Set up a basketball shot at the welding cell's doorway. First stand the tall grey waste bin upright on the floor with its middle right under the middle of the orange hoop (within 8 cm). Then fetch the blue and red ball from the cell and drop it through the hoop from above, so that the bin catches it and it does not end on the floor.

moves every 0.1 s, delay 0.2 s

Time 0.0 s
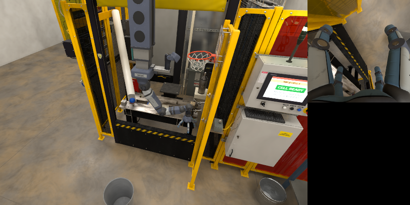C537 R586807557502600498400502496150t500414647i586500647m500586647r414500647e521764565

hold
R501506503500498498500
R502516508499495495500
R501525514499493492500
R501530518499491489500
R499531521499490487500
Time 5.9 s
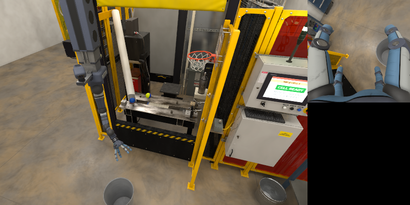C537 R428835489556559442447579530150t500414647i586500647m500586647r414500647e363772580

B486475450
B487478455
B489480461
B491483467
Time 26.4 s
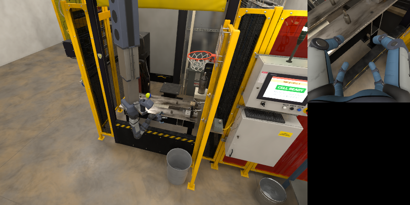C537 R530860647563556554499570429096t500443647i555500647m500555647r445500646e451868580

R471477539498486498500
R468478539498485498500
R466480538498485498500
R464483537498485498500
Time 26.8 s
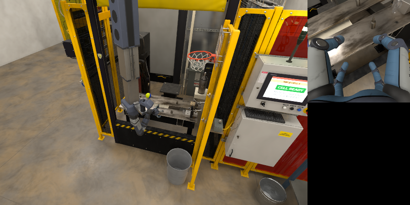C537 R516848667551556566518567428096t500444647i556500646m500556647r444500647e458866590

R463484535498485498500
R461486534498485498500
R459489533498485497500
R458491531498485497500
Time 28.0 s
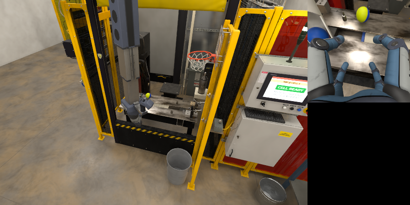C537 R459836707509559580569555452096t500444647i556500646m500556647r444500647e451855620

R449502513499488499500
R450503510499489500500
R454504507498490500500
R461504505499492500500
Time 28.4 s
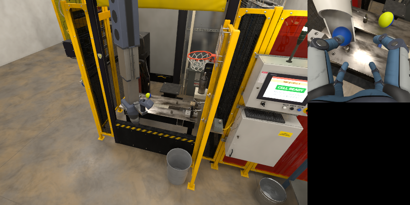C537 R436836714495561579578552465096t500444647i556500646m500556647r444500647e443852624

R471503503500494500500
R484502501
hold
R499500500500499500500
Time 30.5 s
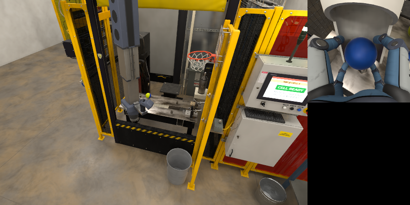C537 R418854737487562577581552472097t500443647i556500646m500556647r443501646e435847630

Rt500501500r501499500
Rt500502500i498500500m500498500r500499500
Rt500506500i495500500m500495500
Rt500509500i491500500m500491500
Rt500512500i495500500m500495500
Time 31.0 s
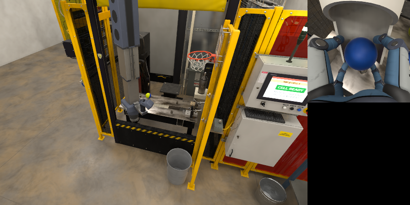C537 R418854737487561578581552473097t500443646i556500646m500556647r443501646e436847630

Ri495500500m500495500
Rt500504500i495500500m500495500
Rt500503500
R500500501500500500500m500495500
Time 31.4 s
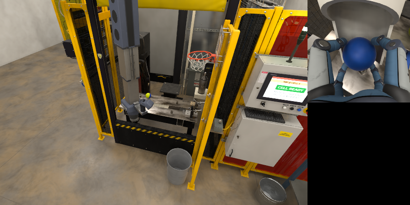C537 R418855737487562578581552472083t500452646i550500647m500551647r443501646e436847630

R500499500t500505499i494500499m500494499r507499500
R501493497t500514497i480500496m500480496r522499498
R501486494t500522494i469500491m501468491r534499494
R502483492t500522494i470500491m501469491r530500493
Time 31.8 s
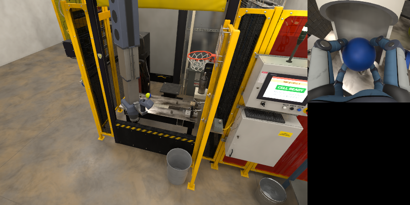C537 R418855737487562577581551472079t500454647i548500647m499549647r442501646e436847630

R502484490t500516496i480500494m501479494r519500495
R502484488t500510499i488500498m501487498r510500499
R502483485t500506500i494500500m501492499r504500500
R503480479501500500500t500504500i496500500m501494499r502500500
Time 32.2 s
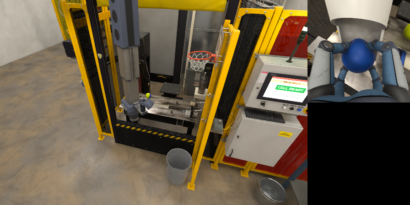C537 R419848734487562578581552472053t500466644i532500644m499535644r462500644e436847630

R506476473502500500500t500504500i496500500m501494499r502500500
R514473469503502501500t500504499i496500499m501495499r501500500
R523472470503504501500t500504499i496500499m501496499r501500500
R536478479502507501500t500504499i497500499m501496499r501500500
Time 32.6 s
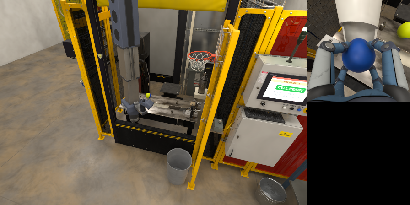C537 R421839725487560579581552473059t500463646i537500646m499538646r457500646e436848628

R546486488501510501500t500504499
R552491494500511501500t500503500m501495500r502499500
R553494495500512501500i496500500
R552495494501512500500m501495499r502499499
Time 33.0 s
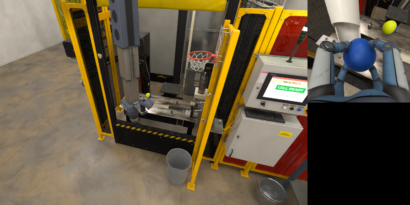C537 R435829715494557582577555468063t500462647i539500647m499541647r454501647e441850627

R552496492501512500500t500504499
R552496490500512501500i495500499r502500500
R551495488500512501500
R551495486501512500500
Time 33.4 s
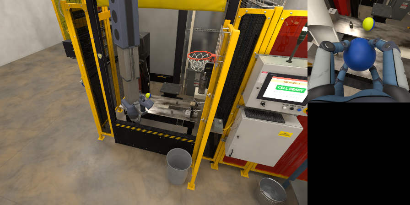C537 R459827712508556582570556455066t500461648i541500648m499542647r453500647e450850627

R550495485501512500500
R549495484500512500500
R549494483501512500500
R548493481501512500500
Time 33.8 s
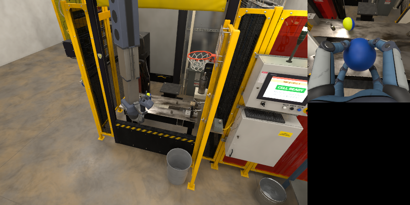C537 R481825706521556580560557444066t500460648i541500648m499543647r452500647e459849626

R548493479501512500500m501494499
R547493478501512500500
R546493477500512500500
R546493475500512500500
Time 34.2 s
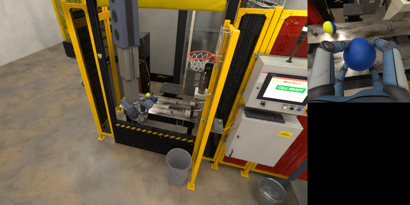C537 R503822698535555576549559435066t500460648i541500648m499543647r452500647e469848624

R545492474501511499500
R544492473501511499500i495500499
R543492472500512499500
R542492470500512499500
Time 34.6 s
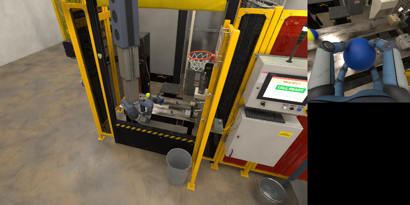C537 R524819687548554569537559428066t500460648i541500648m499543647r452500647e478846621

R541492469501511499500
R540492467501511500500
R539492466500511500500
R538491465500511499500
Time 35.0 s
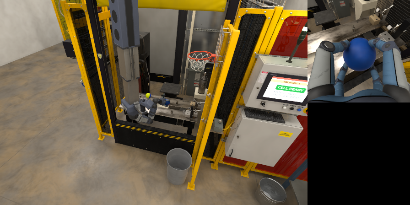C537 R543815673559553561525560424066t500460648i541500648m499543647r452500647e487844617

R537492464500511499500
R535492462500511499500
R533492461500511499500
R531491459500511499500
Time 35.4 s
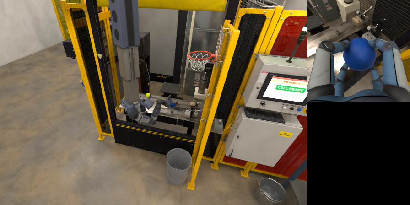C537 R560812658569552551512560421066t500460648i541500648m499543647r452500647e496841611

R529491458501511499500
R527492459500510499500
R524493461500509499500
R519494467500508499500
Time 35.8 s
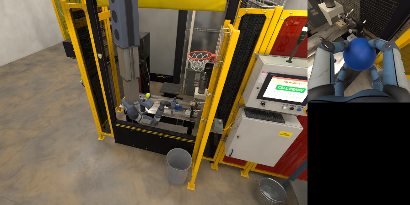C537 R574808639576551539500561420066t500460648i541500648m499543647r452500647e503838604

R513496475500506500500
R506498486500504500500
R502499496
hold
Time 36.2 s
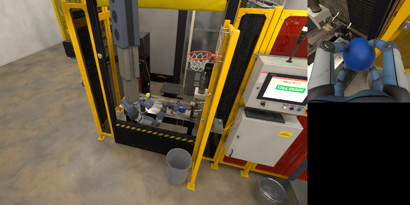C537 R583805625581551530492561421066t500460648i541500648m499543647r452500647e508836598

hold
hold
hold
R499500500
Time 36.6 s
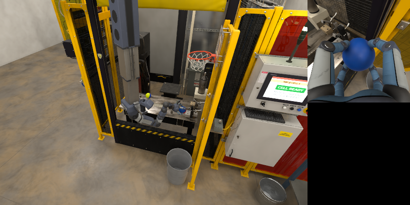C537 R583805624581551529490561421066t500460648i541500648m499543647r452500647e509835597

hold
R499500500
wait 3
R500499500
R500497500
R500494500e500494500
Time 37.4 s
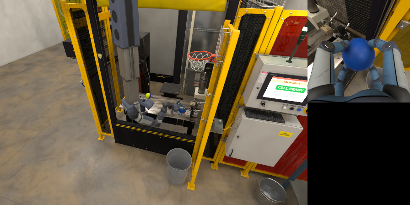C537 R583805624581551529490561421066t500460648i541500648m499543647r452500647e508836597

R500490500e499490500
R500487500e499487499
R500485500e499485500
R500482500e500482500
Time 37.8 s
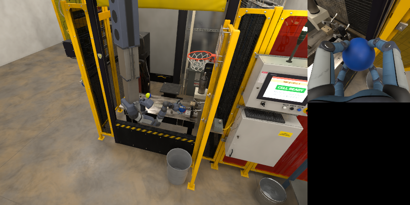C537 R583802624581551529490561421066t500460648i541500648m499543647r452500647e509833597

R500479500e501479500
R501476500e502477501
R501476500e502477501
R500478500e501478500
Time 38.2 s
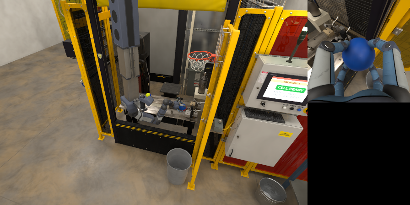C537 R583794624581551529490561421066t500460648i541500648m499543647r452500647e509825597

R499479500e500479500
R500479500e500480500
R500480500e500480500
R500480500e500480500
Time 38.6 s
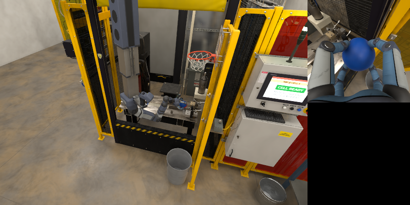C537 R583784624581551529490561421066t500460648i541500648m499543647r452500647e509815598

R500481500e499481500
R500480500e500480500
R500481500e500481500
R500481500e500481500
